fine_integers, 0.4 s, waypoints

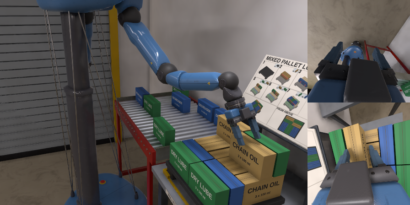R 49 -921 233, -1 -49 -87, -90 39 -21, 61. L 252 658 155, 0 0 -100, 94 -34 0, 94. Base. Camera -809 -1291 687, 66 67 -34, 71 -70 1
4911,-92141,23340,14759,-23761,6151,6082,25158,65797,15544,-25709,-18021,15,9400,0,0,0

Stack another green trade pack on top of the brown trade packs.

4872,-92100,25654,14765,-23776,6158,6082,25203,65805,15470,-25711,-18022,16,9400,-44,-17,6
